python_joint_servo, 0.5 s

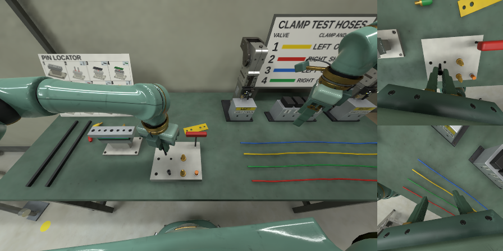R joints 111 79 -93 114 -126 122 -50, 401 -405 201, 0 -1 -100, 69 -72 0, 61. L joints 99 25 -97 117 118 -100 101, 381 58 109, 1 0 -100, -38 -92 0, 12. Torso joints 320. Base. Camera 149 -8 501, 63 -6 -77, -10 -100 0
right.servo_j([1.931, 1.387, -1.623, 1.996, -2.197, 2.122, -0.880])
right.gripper.move(0.061)
left.servo_j([1.721, 0.433, -1.695, 2.050, 2.064, -1.753, 1.769])
left.gripper.move(0.012)
torso.move(0.320)
base.move(0.000, 0.000, 0.000)

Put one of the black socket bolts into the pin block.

right.servo_j([1.933, 1.387, -1.622, 1.996, -2.198, 2.125, -0.882])
left.servo_j([1.918, 0.766, -1.746, 2.089, 2.243, -1.775, 2.101])
left.gripper.move(0.000)
